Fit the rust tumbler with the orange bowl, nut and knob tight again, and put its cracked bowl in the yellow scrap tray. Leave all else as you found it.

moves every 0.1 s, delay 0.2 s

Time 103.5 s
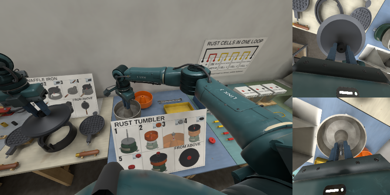C541 R467614358500600500416500555016e535549328 L390587322500600500596500528027e371520250 E484541

R500500501500447500500
R500500501501447500500
R500500501501447499500
R500500501500459499500
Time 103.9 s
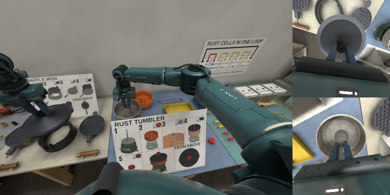C541 R467614358500600500405500468016e536549328 L390587322500600500596500528027e371520250 E484541

R500500501500480500500
hold
hold
R500500501501500500515
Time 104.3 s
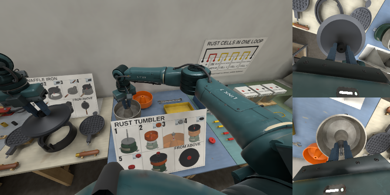C541 R467614358500600500424500435016e536549328 L390587322500600500596500528027e371520250 E484541

R500500501501500500510
R500500500500501500500
hold
R499500500500504500500
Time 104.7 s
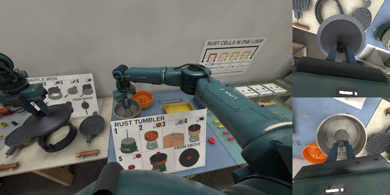C541 R467614359500600500424500435026e536548328 L390587322500600500596500528027e371520250 E484541

R500500500500522500500
R500500500500542500500
R500500500500552501500e498497501
R500500500500553501500
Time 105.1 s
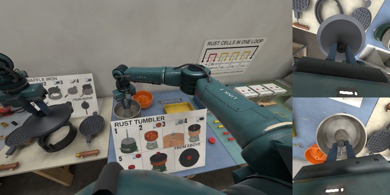C541 R467614359500600500407500464026e536548328 L390587322500600500596500528027e371520250 E484541

R500500500500553501500
R500500499500553501500
R500500499500553500500
R500500500500553500500
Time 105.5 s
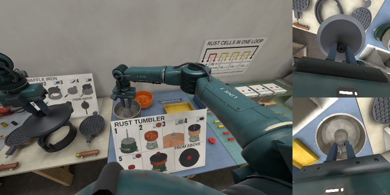C541 R467614359500600500405500533026e536547328 L390587322500600500596500528027e371520250 E484541

R500500500500553501500
R500500500500553501500
R500500500500553501500
R500500500500553501500
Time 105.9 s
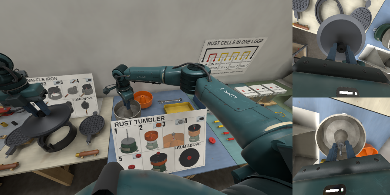C541 R467614359500600500467500594026e536548328 L390587322500600500596500528027e371520250 E484541

R500500500500553500500
R500500500500553500500
R500500500500553501500
R500500500500553501500
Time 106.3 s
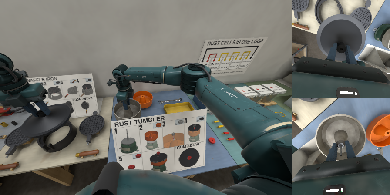C541 R467614359500600500545500589026e535548328 L390587322500600500596500528027e371520250 E484541

R500500500500553500500
R500500500500553500500
R500500500500553500500
R500500500500553501500
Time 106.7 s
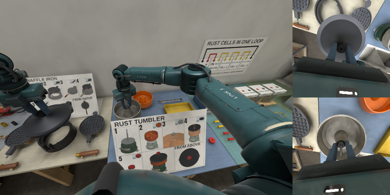C541 R467614359500600500592500538026e535548328 L390587322500600500596500528027e371520250 E484541

R500500500500553501500
R500500500500553500500
R500500500500553500500
R500500500500553500500
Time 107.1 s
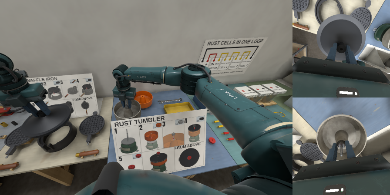C541 R467614359499600500592500460026e536548328 L390587322500600500596500528027e371520250 E484541

R500500500500553500500
R500500500500549500500e501496499
R500500500500531500500
hold
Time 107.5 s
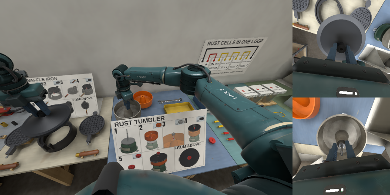C541 R467615359500600500527500404026e535548328 L390587322500600500596500528027e371520250 E484541

R500500499
hold
R500500500500500500474
R500500500
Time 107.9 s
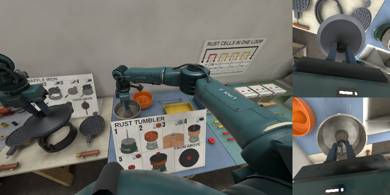C541 R467615358500600500518500402026e535548328 L390588322500600500596500528027e371520250 E484541

hold
hold
R500500501501496500500
R500500501501478500500
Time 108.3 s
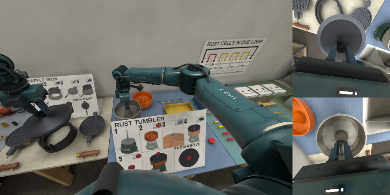C541 R467615358500600500518500402016e535548328 L390588322500600500596500528027e371520250 E484541

R500500501500458500500
R500500501500449500500
R500500501500447500500
R500500501500447500500
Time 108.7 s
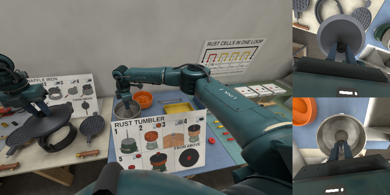C541 R467615358500600500565500424016e535548328 L390588322500600500596500528027e371520250 E484541

R500500501500447500500
R500500501500447499500
R500500501500447499500
R500500501500447500500
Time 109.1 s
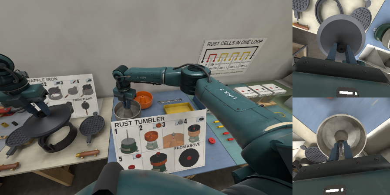C541 R467615358500600500600500495016e535548328 L390588322500600500596500528027e371520250 E484541

R500500501500447500500
R500500501501447499500
R500500501501447500500
R500500501500447500500
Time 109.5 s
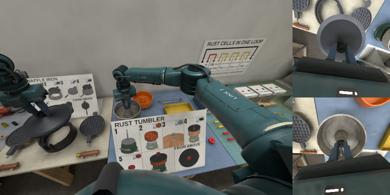C541 R467615358500600500580500560016e536548328 L390588322500600500596500528027e371520250 E484541

R500500501500447499500
R500500501501447499500
R500500501501447499500
R500500501500447500500
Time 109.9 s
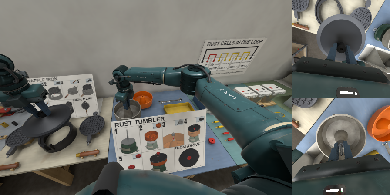C541 R467615358500600500512500599016e536548328 L390588322500600500596500528027e371520250 E484541

R500500501500448500500
R500500501500447499500
R500500501500446499500
R500500501500447500500
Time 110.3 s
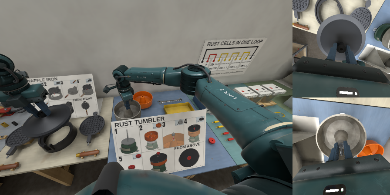C541 R467615358500600500437500577016e535549328 L390588322500600500596500528027e371520250 E484541

R500500501500447500500
R500500501501447499500
R500500501501448499500
R500500501500447500500
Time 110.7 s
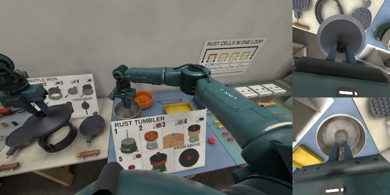C541 R467615358500600500400500507016e536549328 L390588322500600500596500528027e371520250 E484541

R500500501500451500500
R500500501500469499500
R500500501500489499500
R500500501501498500500
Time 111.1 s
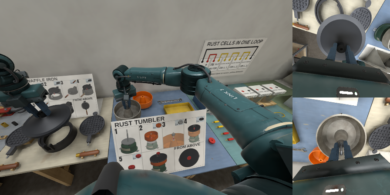C541 R467615358500600500423500437016e536549328 L390588322500600500596500528027e371520250 E484541

hold
hold
R500500501500501500514
R500500501500501500510
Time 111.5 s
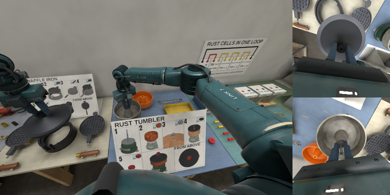C541 R467615358500600500424500435016e536548328 L390588322500600500596500528027e371520250 E484541

hold
hold
R500500500500503500500
R500500500500522500500
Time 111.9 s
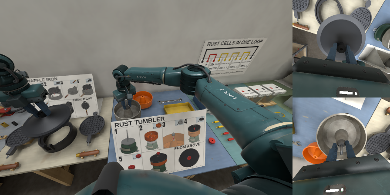C541 R467615359500600500423500436026e536548328 L390588322500600500596500528027e371520250 E484541

R500500500500543500500
R500500499500551500500
R500500499500553501500
R500500500501553501500
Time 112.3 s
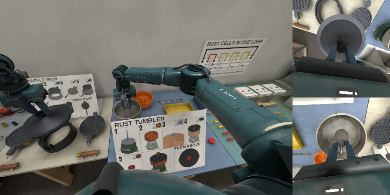C541 R467615359500600500401500483026e535549328 L390588322500600500596500528027e371520250 E484541

R500500501500553500500
R500500500500553500500
R500500499500553501500
R500500500500553501500
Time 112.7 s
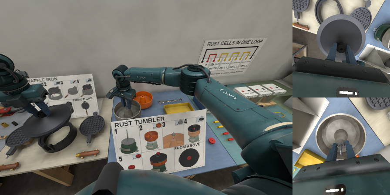C541 R467615358500600500426500567026e535549328 L390588322500600500596500528027e371520250 E484541

R500500500500553500500
R500500500500553500500e499496500
R500500500500553501500
R500500500500553501500
